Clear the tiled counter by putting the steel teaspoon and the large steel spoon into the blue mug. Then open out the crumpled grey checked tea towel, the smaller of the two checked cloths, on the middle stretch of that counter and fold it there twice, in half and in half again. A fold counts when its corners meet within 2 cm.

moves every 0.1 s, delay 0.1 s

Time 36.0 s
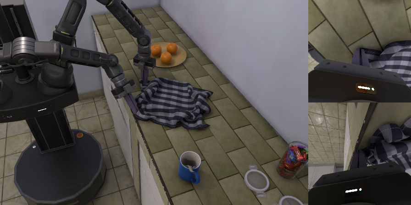C544 R483718458546578458567500574002e378634457 L491720520500600500591500458005e430593520

hold
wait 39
R500495499507498498500 L500494499
R500489498514496494500 L502487498500500499500
R500485496517495492500 L502483497501501499500
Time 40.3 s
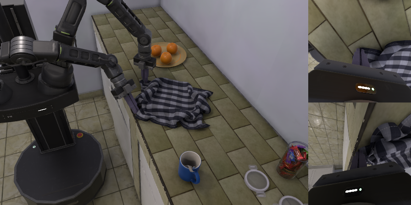C544 R484717458549580464566493575002e378632455 L492718520500600500591500458003e430592520

R499484497517495493500 L501483497501501499500
R500484498517495493500 L502483498500501499500
R501484498517494493500 L502483499
R501483498517494492500 L502482498500501499500
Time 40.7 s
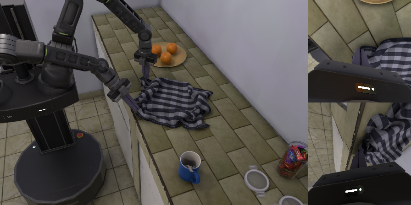C544 R484710457560580489558467574002e372621440 L493711519502600501590499457003e427589514

R501481497516495492500 L503481497
R501479497516495493500 L506480496
R502477496516495493500 L508478495500501499500
R503471491513499494500 L512472493501504498500
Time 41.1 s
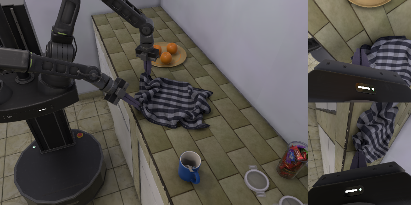C544 R485702456568572513548443567002e365619424 L496703518503600501590498456003e424587513

R503465489510503496500 L517465491501507498500
R505461488507505499500 L522460490500508498500
R506460486504507500500 L526458488500509498500
R506459485503508500500 L527458487501509498500e510500490
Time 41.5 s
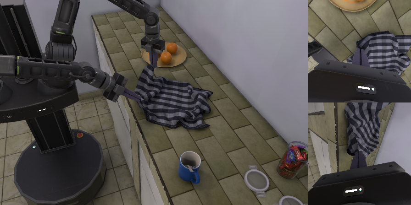C544 R487686450572567518548433557002e360619415 L505688514506600501585495447003e422587515

R506458485502508500500 L528459486501509498500e514500484
R507459484502508501500 L529459485501509498500
R507459484503507501500 L529459483501509498500
R507460484504507499500 L530461481501509495500
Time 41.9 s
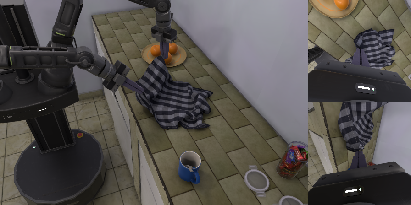C544 R491668443573567512555431548002e358615417 L518670507509600501577494436003e427586508

R507462484504508497500 L531462479502509491500
R507464486504508495500 L531464479502509488500
R506466487504507493500 L533465477502509485500
R506467486505507492500 L534467476502509484500
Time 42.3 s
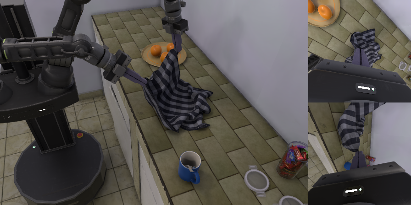C544 R494652437578563508556426537002e358613419 L533653498523597502565486426003e432586493

R507468484505508492500 L533467474503509483500
R507468484505508493500e500499501 L534467473503509483500
R507467485505507493500 L534467473502509483500
R507469484505507492500 L534467472502509484500
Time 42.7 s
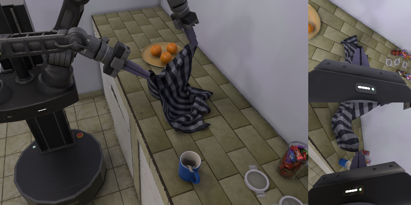C544 R498638430585553503551418525002e356610419 L548639486546589501550475417003e432586491

R506468485505507492500 L533466472502509484500
R506467485505507493500 L533466472502509483500
R506468486505507493500 L533465473503509483500
R506470486505508492500 L533465473503509483500
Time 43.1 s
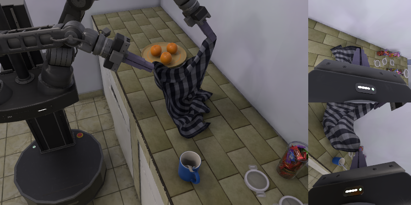C544 R501624422590544498544411513002e356610420 L563625473566575496531469410003e434588483

R506470485505508492500 L532466472502509483500
R505470487504507493500 L529466472502509483500
R504471488504507492500 L527466473502509483500
R504470489504505490500 L524467475501508482500
